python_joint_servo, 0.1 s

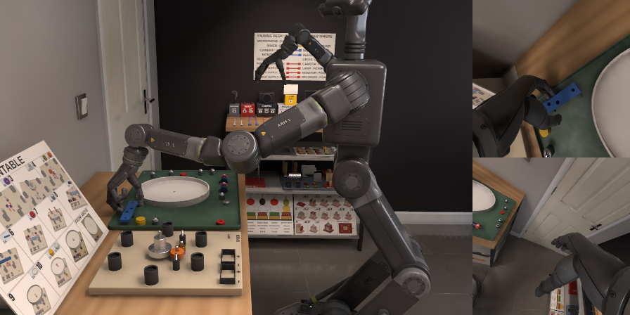R joints 80 88 -37 135 -88 95 -133, 306 -331 353, 0 0 -100, 100 0 0, 96, tips 15 -12 123, 21 106 124, 4 106 125, -13 107 122, -28 104 102. L joints 57 26 -33 50 31 -79 22, 620 344 38, -28 -4 -96, -92 -29 28, 44, tips 15 -17 125, 24 -77 126, 7 -77 125, -10 -40 66, -22 -39 59. Torso joints 361. Base. Camera 40 1368 524, 23 -93 -28, -97 -24 1
right.servo_j([1.393, 1.529, -0.651, 2.355, -1.530, 1.655, -2.330])
right.gripper.move(0.096)
right.move_thumb(0.015, -0.012, 0.123)
right.move_index(0.021, 0.106, 0.124)
right.move_middle(0.004, 0.106, 0.125)
right.move_ring(-0.013, 0.107, 0.122)
right.move_little(-0.028, 0.104, 0.102)
left.servo_j([0.999, 0.446, -0.578, 0.876, 0.542, -1.380, 0.391])
left.gripper.move(0.044)
left.move_thumb(0.015, -0.017, 0.125)
left.move_index(0.024, -0.077, 0.126)
left.move_middle(0.007, -0.077, 0.125)
left.move_ring(-0.010, -0.040, 0.066)
left.move_little(-0.022, -0.039, 0.059)
torso.move(0.361)
base.move(0.000, 0.000, 0.000)

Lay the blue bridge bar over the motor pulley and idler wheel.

left.servo_j([1.007, 0.442, -0.579, 0.863, 0.542, -1.378, 0.386])
left.gripper.move(0.045)
left.move_ring(-0.010, -0.040, 0.065)
left.move_little(-0.021, -0.039, 0.059)
